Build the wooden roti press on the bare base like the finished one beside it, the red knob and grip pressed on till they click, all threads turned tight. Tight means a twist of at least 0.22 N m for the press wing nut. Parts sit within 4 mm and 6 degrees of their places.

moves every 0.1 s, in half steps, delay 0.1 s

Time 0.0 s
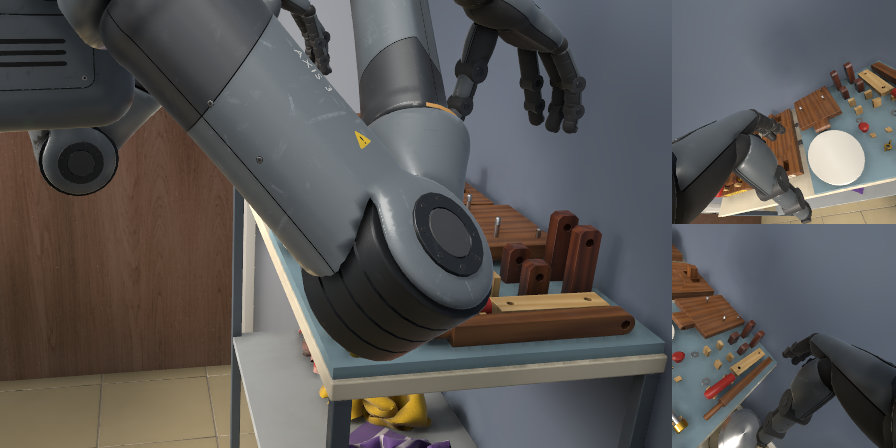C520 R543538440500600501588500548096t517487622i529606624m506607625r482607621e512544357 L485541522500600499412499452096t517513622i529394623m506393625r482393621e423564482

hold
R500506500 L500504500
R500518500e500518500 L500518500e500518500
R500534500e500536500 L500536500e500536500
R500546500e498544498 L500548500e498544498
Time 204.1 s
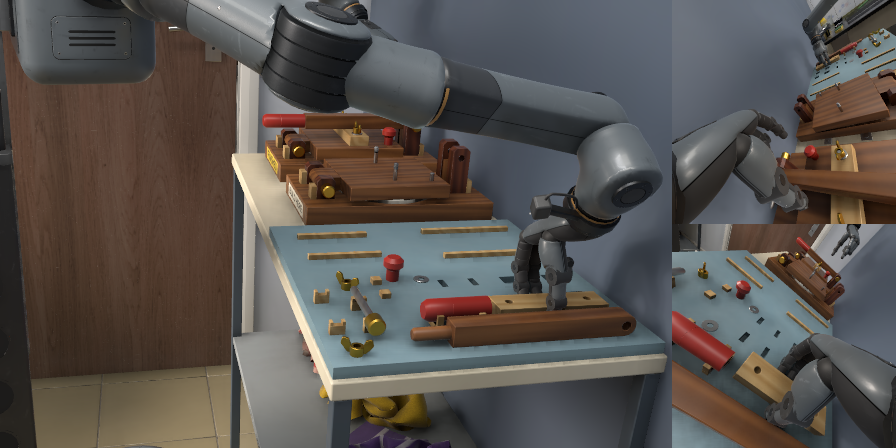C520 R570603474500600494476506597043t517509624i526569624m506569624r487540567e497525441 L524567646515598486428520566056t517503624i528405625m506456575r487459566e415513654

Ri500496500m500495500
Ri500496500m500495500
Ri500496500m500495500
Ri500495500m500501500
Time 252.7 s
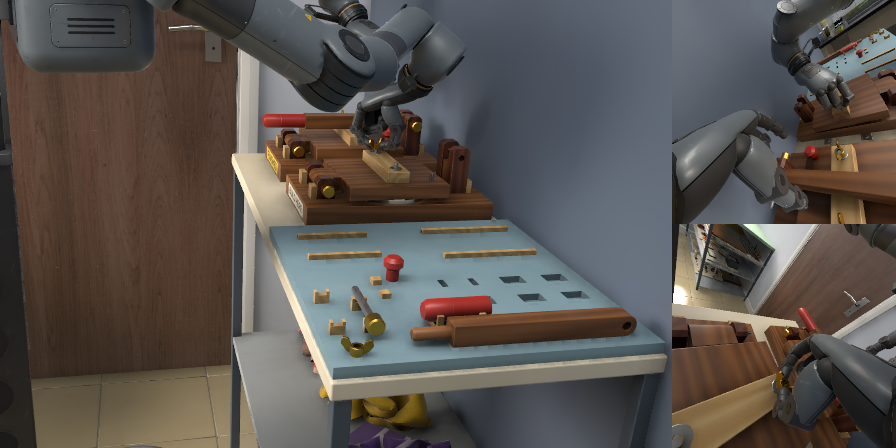C520 R522588597499600508421495561004t517529608i525555609m506545563r487542557e501538505 L524566646515598486428520566056t517503624i528405625m506456575r487459566e416511654

R500500500
hold
hold
hold
R500500502500526498500
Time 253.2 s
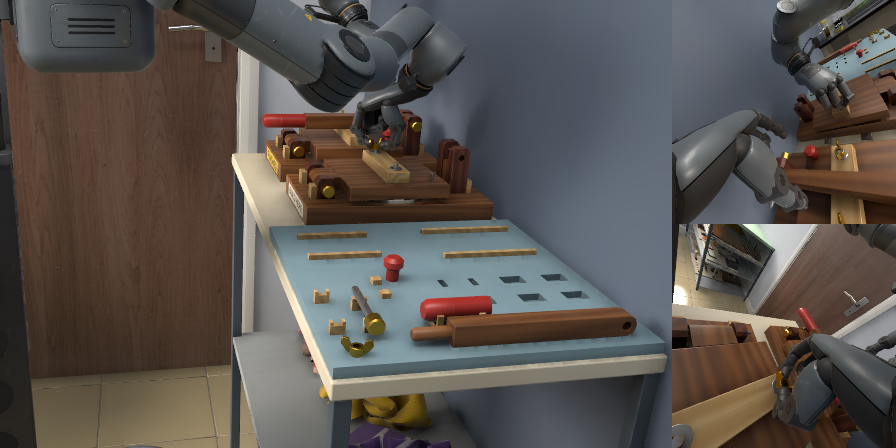C520 R522588597499600508421495561004t517529608i525555610m506545563r487542557e501538505 L524567646515598486428520566056t517503624i528405625m506456575r487459566e416511654

R502502502498554498500
R504502501500570498500
R504504501500576498500
R504504499500580500500
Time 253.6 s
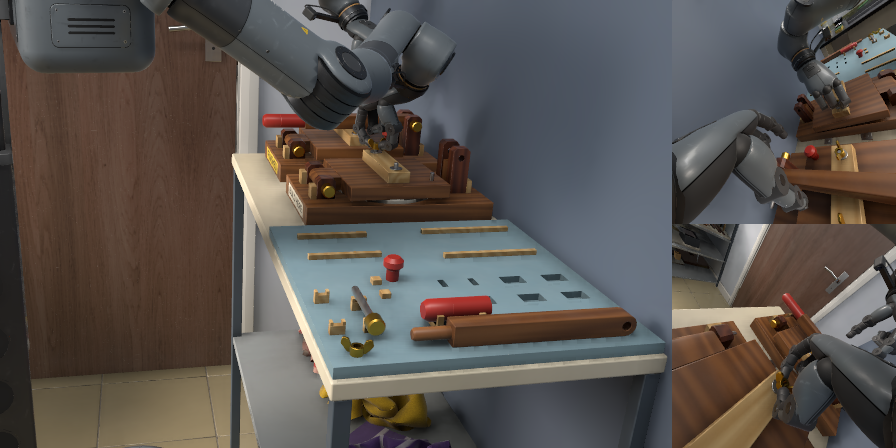C520 R522588597502600506445496584004t517529608i525555610m506545563r487542557e499543497 L524566646515598486428520566056t517503624i528405625m506456575r487459566e416511654

R506504499502584500500
R506504497502588498500e452552477
R504504497500590498500
R503504495500592500500
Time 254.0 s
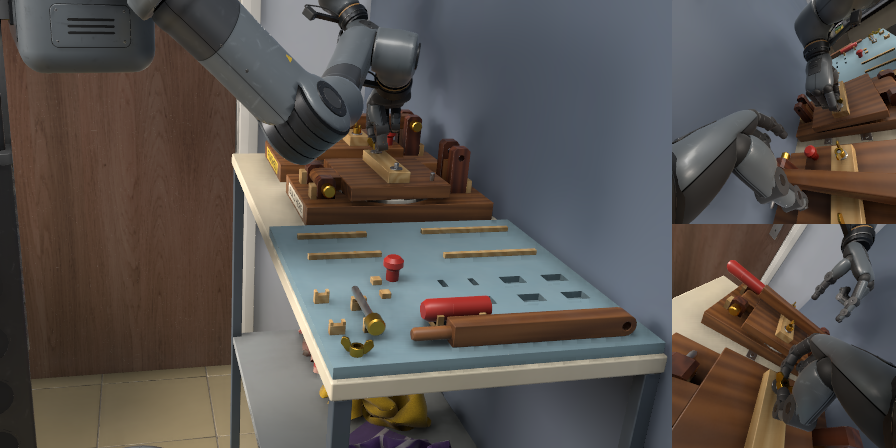C520 R524587597506600504504495600004t517529608i525555610m506545563r487542557e492553489 L524566646515598486428520566056t517503624i528405625m506456575r487459566e416511654

R503504495500592500500
R503504493498594498500e465520536
R503502493498598498500e500494536
R503502491500600498500e529470540
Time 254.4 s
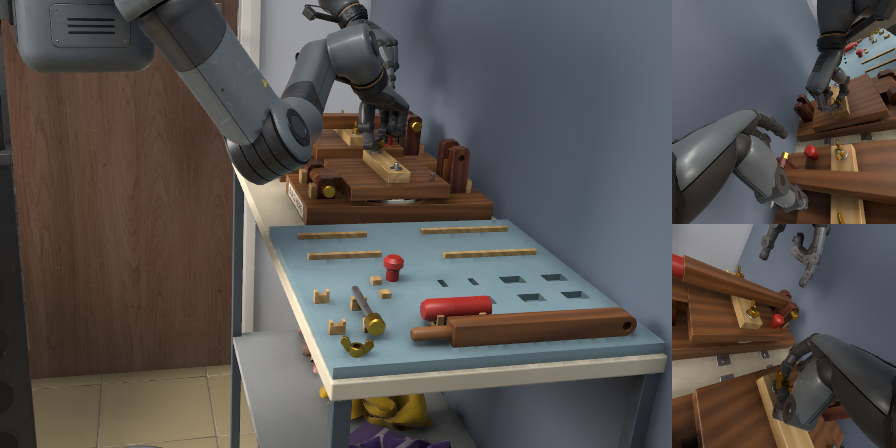C520 R524587596506600500566496575004t517529608i525555610m506545563r487542557e482561494 L524566646515598486428520566056t517503624i528405625m506456575r487459566e416511654

R503502491500600498500e535460551
R503502491500600498500e508470574
R501502494500600498500e474482589
R495502497500600500500e467474597
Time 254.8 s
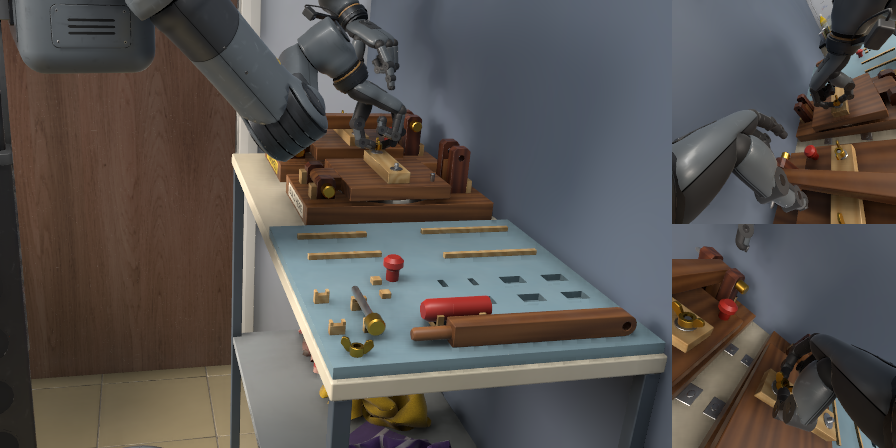C520 R525588594505600496599496510004t517529608i525555610m506545563r487542557e486554505 L524567646515598486428520566056t517503624i528405625m506456575r487459566e416511654

R493502497500594500500e487456585
R495502497500560500500
R498502498498522500500
R500500498
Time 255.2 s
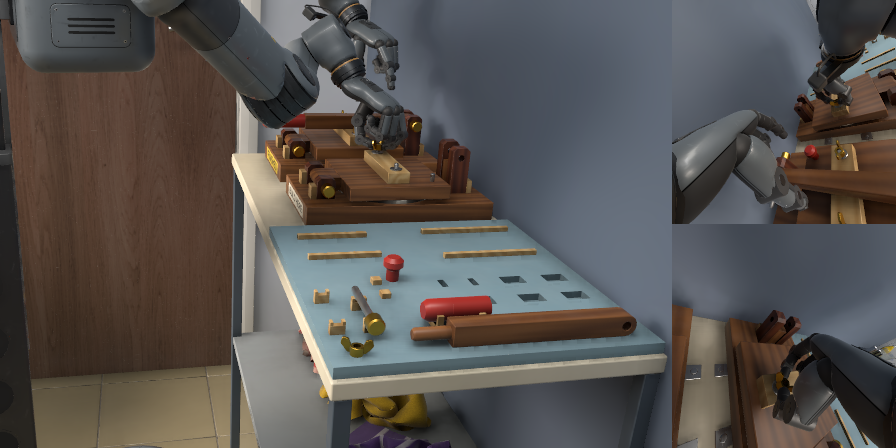C520 R524588594501600493586495450004t517529608i525555610m506545563r487542557e482548521 L524567646515598486428520566056t517503624i528405625m506456575r487459566e416511654

hold
hold
hold
Rt501502499i500496497e508496497
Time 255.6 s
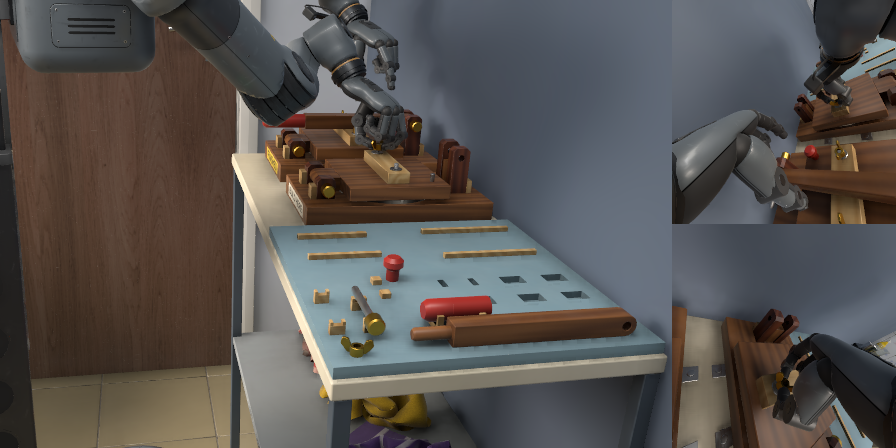C520 R524588593501600493586495449004t517529608i525555610m506545563r487542557e482547522 L524567646515598486428520566056t517503624i528405625m506456575r487459566e416511654

Rt500500501i500499500
Rt500499500i500501500
Rt500498500i500502500
Rt500497499i500502499
Rt500497500i500503500
